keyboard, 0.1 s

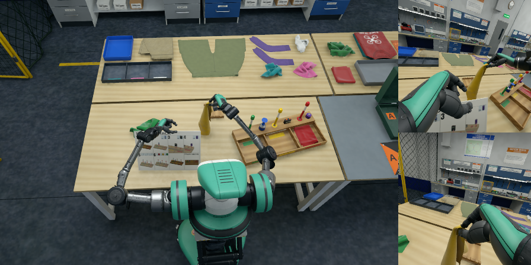R 73 1370 1089, -54 78 32, -1 -38 92, 0, tips 15 38 125, 17 51 126, 6 45 63, -10 43 56, -22 42 50. L -137 1357 890, 76 63 11, 5 11 -99, 17, tips 15 -25 124, 15 -69 126, 6 -43 74, -10 -41 66, -21 -39 59. Base. Camera 1725, 0 84 53, 100 0 0

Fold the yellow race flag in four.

R> d9 r15 s8 i1 e1
